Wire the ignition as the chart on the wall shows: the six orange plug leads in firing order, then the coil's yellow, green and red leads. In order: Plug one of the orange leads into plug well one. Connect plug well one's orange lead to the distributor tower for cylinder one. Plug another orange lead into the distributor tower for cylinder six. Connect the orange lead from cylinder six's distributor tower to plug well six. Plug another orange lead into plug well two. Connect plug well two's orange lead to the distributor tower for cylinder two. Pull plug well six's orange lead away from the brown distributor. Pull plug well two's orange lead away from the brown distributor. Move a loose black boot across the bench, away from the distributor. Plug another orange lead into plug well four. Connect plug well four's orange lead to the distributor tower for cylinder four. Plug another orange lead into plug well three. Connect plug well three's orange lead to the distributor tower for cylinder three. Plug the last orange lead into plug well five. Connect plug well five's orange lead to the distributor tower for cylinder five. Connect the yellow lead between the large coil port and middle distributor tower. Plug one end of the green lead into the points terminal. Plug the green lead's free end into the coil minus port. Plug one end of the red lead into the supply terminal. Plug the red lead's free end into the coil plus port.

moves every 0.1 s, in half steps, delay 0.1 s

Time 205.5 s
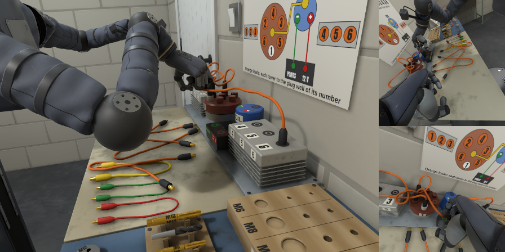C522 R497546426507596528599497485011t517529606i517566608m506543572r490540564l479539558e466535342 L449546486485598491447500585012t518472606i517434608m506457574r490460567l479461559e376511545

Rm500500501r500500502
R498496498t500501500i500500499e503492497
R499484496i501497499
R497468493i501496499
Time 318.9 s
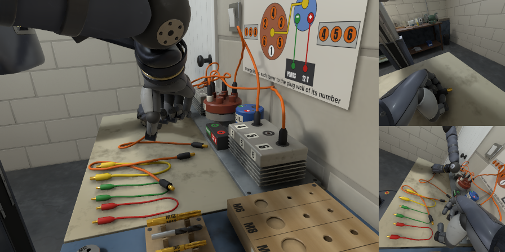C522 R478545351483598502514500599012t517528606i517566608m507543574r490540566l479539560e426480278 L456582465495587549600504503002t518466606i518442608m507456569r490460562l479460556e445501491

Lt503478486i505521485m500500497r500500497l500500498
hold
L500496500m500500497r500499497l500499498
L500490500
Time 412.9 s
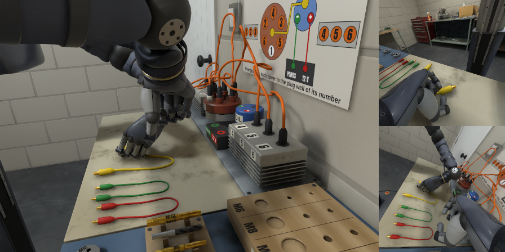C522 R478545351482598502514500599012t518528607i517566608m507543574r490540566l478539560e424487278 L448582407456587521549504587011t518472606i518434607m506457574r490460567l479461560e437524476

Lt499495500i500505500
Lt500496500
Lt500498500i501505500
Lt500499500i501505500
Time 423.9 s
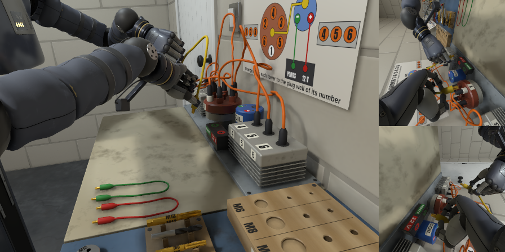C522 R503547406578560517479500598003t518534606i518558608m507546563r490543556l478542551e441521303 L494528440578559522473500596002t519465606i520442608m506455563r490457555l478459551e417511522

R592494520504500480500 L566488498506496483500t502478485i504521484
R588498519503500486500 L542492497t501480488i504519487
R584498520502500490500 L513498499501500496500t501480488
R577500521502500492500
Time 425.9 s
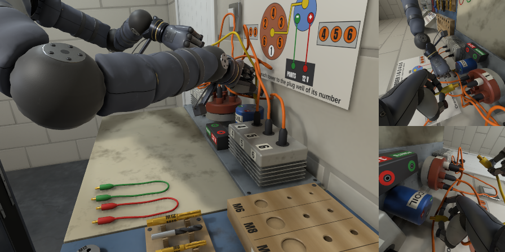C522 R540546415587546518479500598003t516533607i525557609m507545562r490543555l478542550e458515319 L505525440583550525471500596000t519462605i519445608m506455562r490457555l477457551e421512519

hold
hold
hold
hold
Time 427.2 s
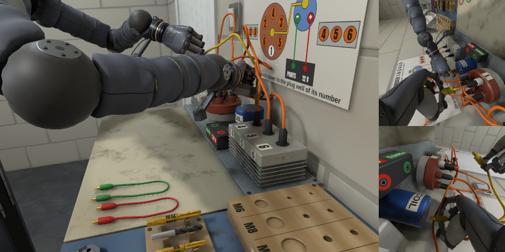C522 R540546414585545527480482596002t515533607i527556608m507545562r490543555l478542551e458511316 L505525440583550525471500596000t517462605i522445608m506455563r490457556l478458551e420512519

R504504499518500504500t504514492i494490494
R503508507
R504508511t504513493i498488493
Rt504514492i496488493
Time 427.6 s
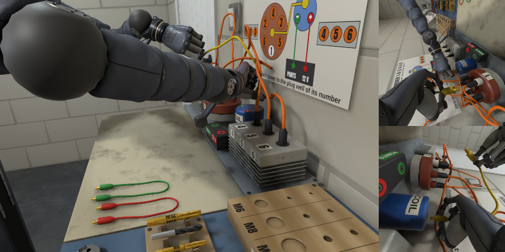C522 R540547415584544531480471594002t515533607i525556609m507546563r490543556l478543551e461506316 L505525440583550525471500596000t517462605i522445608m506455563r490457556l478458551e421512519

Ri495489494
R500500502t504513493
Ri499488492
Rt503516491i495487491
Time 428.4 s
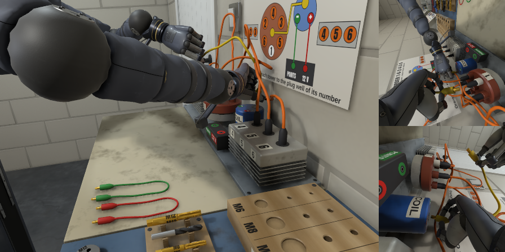C522 R541548416584544531480471594003t515534607i518558610m507546563r490543556l478542551e461506317 L505525440583550525471500596000t517462605i522445608m506455563r490457556l478458551e421512519

R498500500
R493500492
R487500485
R483498482
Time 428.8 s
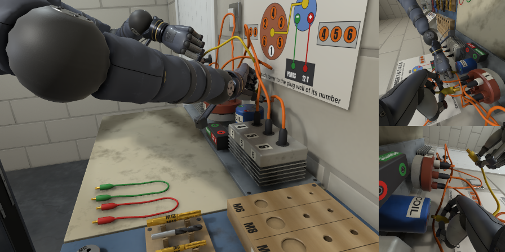C522 R540548415584544531480471594003t516533607i518557609m507546563r490543556l478542551e461507316 L505525440583550525471500596000t517462605i522445608m506455563r490457556l478458551e421512519

R483500484
R490500492t503514492i503486491
R497500497t503517491i503484490
Rt503516491
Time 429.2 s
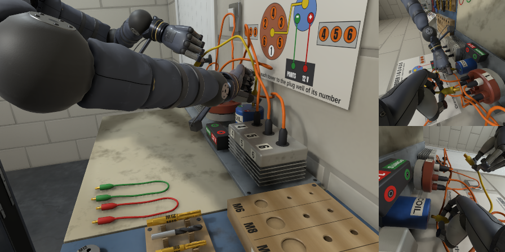C522 R537548412584544531480471594003t516533607i519557609m507546563r490543556l478542551e458508312 L505525440583550525471500596000t517462605i522445608m506455563r490457556l478458551e421512519

Rt503517491
R500500500t504520488i503481486
R503500503496500499500t504522487i503479485
R508502510492500498500t504524485i504477483
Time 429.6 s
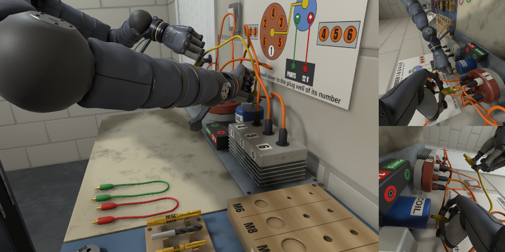C522 R537548412584544531480471594003t516534607i519557609m507546563r490543556l478542551e458508312 L505525440583550525471500596000t517462605i522445608m506455563r490457556l478458551e421512519

R512504513490500498500t505525484i505476482
R512502513490500498500
R507502506492500498500t504521487i504479485l501500499e494524511
Rt503517491i503483489m500500498r500501499l500500499e493518505
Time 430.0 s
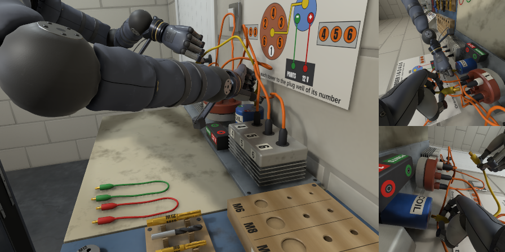C522 R539548414585545528480478595003t516534607i518557609m507546563r490543556l478542551e458510315 L505525440583550525471500596000t517462605i522445608m506455563r490457556l478458551e421512519

Rt503514493i503486491m500500499e498506502
Rt503513494i502487492e500500500
Rt503513493e500500500
Rm500500501r500500501e500498500
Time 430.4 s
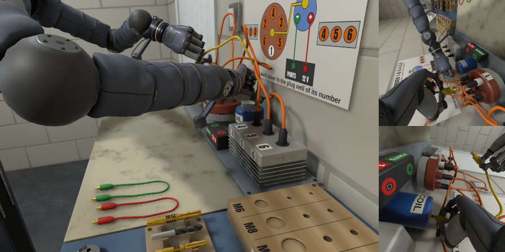C522 R540549414585544528479480596003t517533607i518557609m507546561r490544555l478542550e457513316 L505525440583550525471500596000t517462605i522445608m506455563r490457556l478458551e421512519

Re500498500
hold
R498502502
R498504502
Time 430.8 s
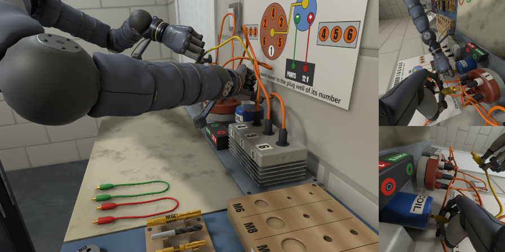C522 R540549414585545528479479596003t517533607i519557609m507546562r490544556l478542550e457513316 L505525440583550525471500596000t517462605i522445608m506455563r490457556l478458551e420512519

R498508502
R500508502
R499506504
R499504506
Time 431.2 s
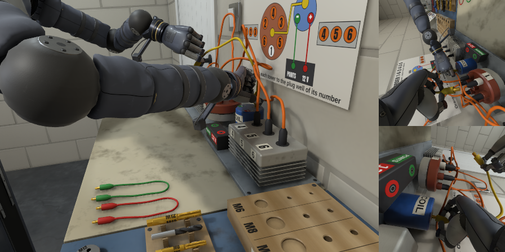C522 R539550414585544528480479596003t517533607i519557609m507546562r490544556l478542550e457513316 L505525440583550525471500596000t517462605i522445608m506455563r490457556l478458551e420512519

R498506508t503516492i503485490r500499500l501499501
R498506508t503518490i503483488
R498508508t504520488i504481486
R499508506t505522486i505479484
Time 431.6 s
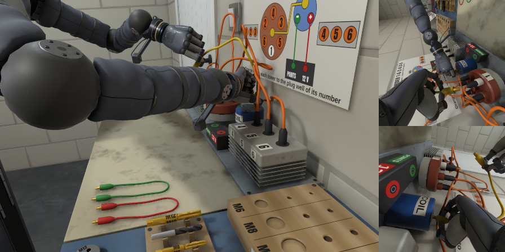C522 R539550415585544528480480596003t516533607i519557609m507546562r490543556l478542551e457514317 L505525440583550525471500596000t517462605i522445608m506455563r490457556l478458551e421512519

Rt505524484i505477482
Rt505525483
hold
hold
R498510510
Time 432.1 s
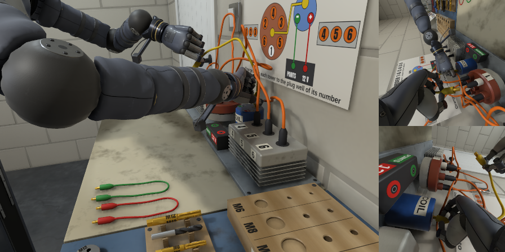C522 R539551415585544528479480596003t516533607i518557609m507546562r490543556l478541551e457514317 L505525440583550525471500596000t517462605i522445608m506455563r490457556l478458551e421512519

R497512514
R496514511502500502500
R494512507
R497514503
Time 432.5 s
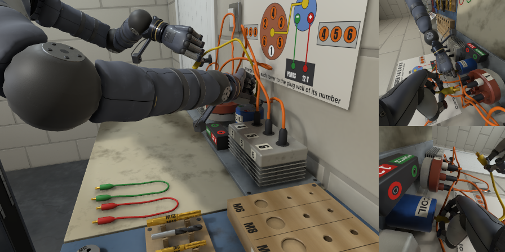C522 R539552415585544528480479596003t514534607i518557609m507546562r490543556l478542551e457515318 L505525440583550525471500596000t517462605i522445608m506455563r490457556l478458551e420512519

R502514502
R503516505
R503516507e503502507
R498518508e496516507
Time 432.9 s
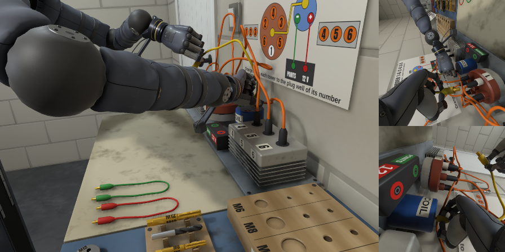C522 R540552415585544528479479596003t514534607i518557609m507546562r490543556l478542551e460511318 L505525440583550525471500596000t517462605i522445608m506455563r490457556l478458551e420512519

R496520507e495514505
R497522505e497506503
R495522503e500502502
R500518502e505494503
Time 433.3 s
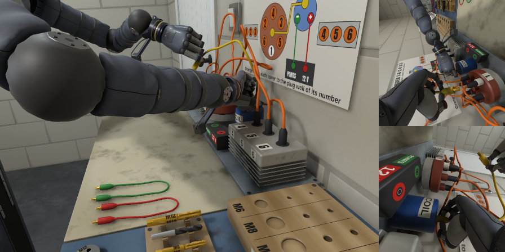C522 R539553415585544528480479596002t513534607i518557609m507546562r490543556l478542551e459512318 L505525440583550525471500596000t517462605i522445608m506455563r490457556l478458551e421512519

R502516500e509488504
Re505494503
R502518502
hold
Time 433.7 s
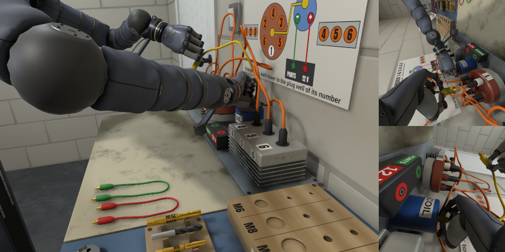C522 R539553415585544528479479596002t513534607i518558609m507546562r490543556l478542551e460511318 L505525440583550525471500596000t517462605i522445608m506455563r490457556l478458551e420512519

hold
R501508504t507522486i505479484m500499501
R499498504t506512493i503489491m500499505r500498503l501498502
Rt505499498i500503497m500499508r500499505l501498506
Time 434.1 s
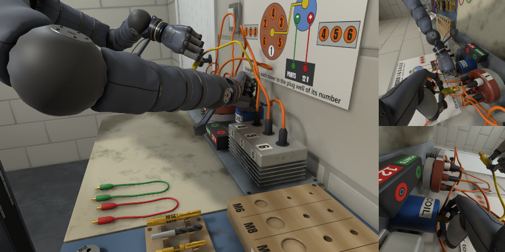C522 R539553415585544528480479596002t513534607i518558609m507545563r490543556l478542551e460511318 L505525440583550525471500596000t517462605i522445608m506455563r490457556l478458551e420512519

R497498503t503494501i498509499m499501507r500498506l500499505
R484488501t503493502i496509500m500500506l500499504e470542496
R470474496t502493502i497508500m500499504r500500502l500500503
R458464485t500498499i497504500m500499503r500500502l500500504
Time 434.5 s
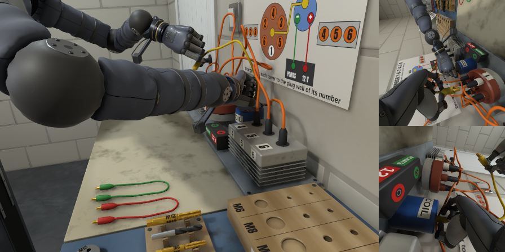C522 R537551416585545528480479596012t518528608i518566608m506544572r490540563l479539557e453520317 L505525440583550525471500596000t517462605i522445608m506455563r490457556l478458551e421512519

R453454482t499501498i499500500r500500502l500500502
R447448480i500498500r500500502l500500501
R445446480r500500502
R464464488
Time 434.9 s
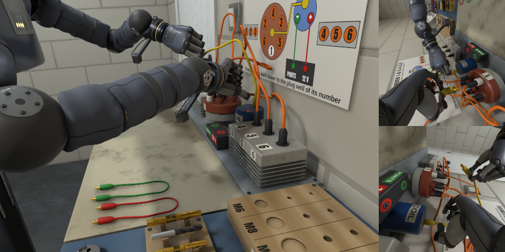C522 R527541412585545528480479596013t517528606i517567608m506544574r490541565l479539560e443526311 L505525440583550525471500596000t517462605i522445608m506455563r490457556l478458551e421512519

Ri500499500
R500500500
hold
hold
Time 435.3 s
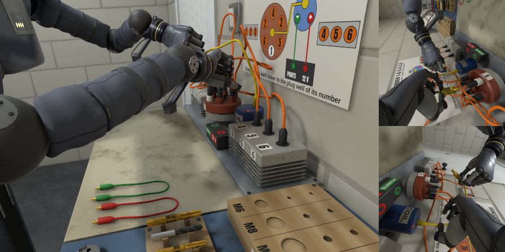C522 R524538410585545528480479596012t517528606i517567608m506544574r490540566l479539560e442526310 L505525440583550525471500596000t517462605i522445608m506455563r490457556l478458551e421512519

R489492485489486502500e519450469 L506494501501482496500
R482484468480472506500e534404444 L511490504501462494500
R485480454478470510500e528402447 L516492501504454493500t502489494i500512492
R485482454478470510500 L520494500506454491500t502487493i500514491
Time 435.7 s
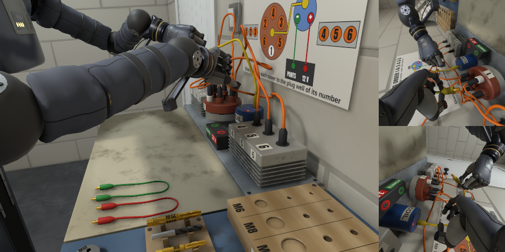C522 R521536406580550534468487594012t517528606i517566608m506544574r490540566l479539560e447511301 L507524441578548539455500589000t517462605i521445608m506455563r490457556l478458551e425517511

R486480460478466510500 L520494500506452491500t503485491i502516489
R489482465480462508500 L520496500508448491500t504483489i504518487
R498482469486460507500 L525500497510446490500t504480488i504519486
R507484469491456506500 L528502494510446490500t504479486i505521484
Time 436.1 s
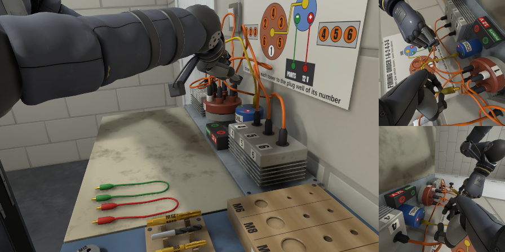C522 R518533398567560544446499584012t517528606i517566608m506544574r490540566l479539560e449505300 L511523443561541568426500567000t517462605i519446608m506455563r490457556l478458551e433521493

R515486468495454505500 L530502492512448492500
R519488469497454503500 L528502494511452494500
R518488473498452502500 L515500497507468495500
R515488477498454502500
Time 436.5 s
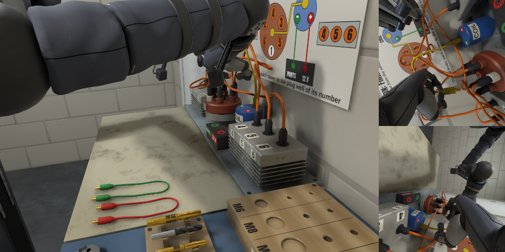C522 R520530392547564561421500561012t517528606i517566608m506544574r490540566l479539560e456505307 L516523442535532588407500537000t516461605i519446607m506455563r490457556l478458551e440520476

R509492488498472502500 Lt504481488i504519486
Lt503485491i503516490m500500499r500500499l500499499
Lt503489494i503512493r500499499
Lt503490495i502510494
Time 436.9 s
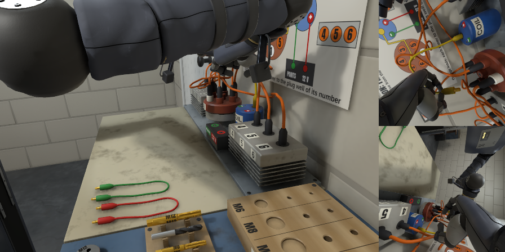C522 R521529390536564568412500547012t517528606i517566608m506544574r490540566l479539560e459504311 L516523442533531589406500534000t516461605i519446608m506455562r490457555l478458550e440520476

Ll501500500
R500500500 Lr500501501
L505504503502500498500m500500501l500501501
L518508504506500493500
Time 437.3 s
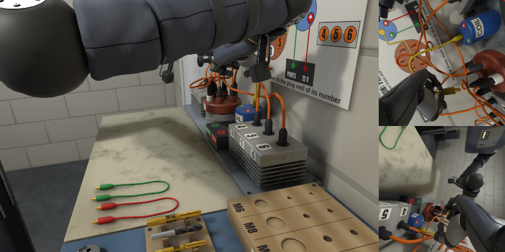C522 R521529389536565567412500547012t517528606i517566608m506544574r490540566l479539560e459504311 L516523442533531589406500535000t516462605i519446608m506455562r490457555l478458550e440520476

L528510502506500489500e505492497
L530514502506500489500l501500500
L530516504506500489500
L528516504506500489500
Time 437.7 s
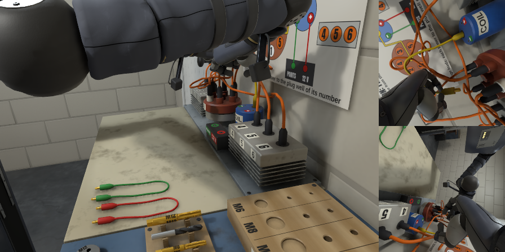C522 R521529389536565567412500547012t517528606i517566608m506544574r490540566l479539560e459503311 L522526443535524591406505534000t516462605i519446608m506455562r490457556l478458551e440519474

L522512505506500491500
hold
hold
hold
